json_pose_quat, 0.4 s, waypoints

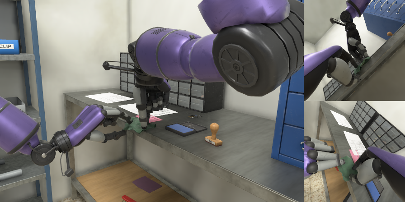R 584 -371 907, 1 0 -100, 100 -7 1, 7, tips 26 61 217, 27 111 219, 11 76 128, -17 71 114, -37 68 103. L 605 -273 874, 71 -64 -30, -10 34 -94, 18, tips 26 -50 217, 37 -113 219, 3 -76 130, -18 -71 116, -38 -68 104. Camera -349 -502 1207, 97 11 -22, 11 -99 1
{"right": {"position": [0.584, -0.371, 0.907], "rotation": [0.002, 0.733, 0.680, 0.005], "gripper": 0.007, "thumb": [0.026, 0.061, 0.217], "index": [0.027, 0.111, 0.219], "middle": [0.011, 0.076, 0.128], "ring": [-0.017, 0.071, 0.114], "little": [-0.037, 0.068, 0.103]}, "left": {"position": [0.605, -0.273, 0.874], "rotation": [0.289, -0.257, 0.765, -0.515], "gripper": 0.018, "thumb": [0.026, -0.050, 0.217], "index": [0.037, -0.113, 0.219], "middle": [0.003, -0.076, 0.130], "ring": [-0.018, -0.071, 0.116], "little": [-0.038, -0.068, 0.104]}}

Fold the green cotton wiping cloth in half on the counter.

{"right": {"position": [0.583, -0.372, 0.903], "rotation": [0.000, 0.737, 0.676, 0.004], "gripper": 0.008, "thumb": [0.026, 0.059, 0.218], "ring": [-0.017, 0.071, 0.113], "little": [-0.037, 0.069, 0.102]}, "left": {"position": [0.607, -0.275, 0.880], "rotation": [0.290, -0.260, 0.764, -0.514], "gripper": 0.016, "thumb": [0.026, -0.054, 0.216], "index": [0.031, -0.117, 0.218], "middle": [0.007, -0.076, 0.129], "ring": [-0.017, -0.070, 0.115], "little": [-0.037, -0.068, 0.104]}}
